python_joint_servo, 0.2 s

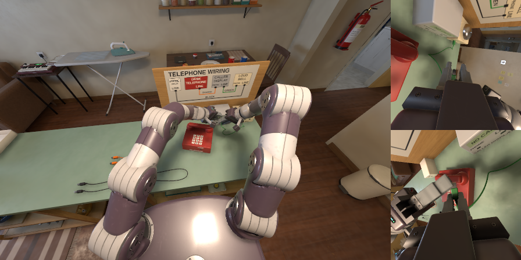R joints 23 28 13 98 60 45 -54, 534 -240 210, 42 49 -77, -10 -81 -57, 14. L joints -29 49 10 71 -88 -31 142, 576 -230 214, 34 -77 -54, -1 -58 82, 22. Torso joints 703. Base. Camera 20 -12 775, 64 -9 -77, -14 -99 0
right.servo_j([0.397, 0.493, 0.224, 1.702, 1.038, 0.789, -0.950])
right.gripper.move(0.014)
left.servo_j([-0.509, 0.854, 0.169, 1.246, -1.536, -0.534, 2.471])
left.gripper.move(0.022)
torso.move(0.703)
base.move(0.000, 0.000, 0.000)

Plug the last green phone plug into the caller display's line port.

right.gripper.move(0.000)
left.servo_j([-0.502, 0.841, 0.172, 1.258, -1.537, -0.540, 2.468])
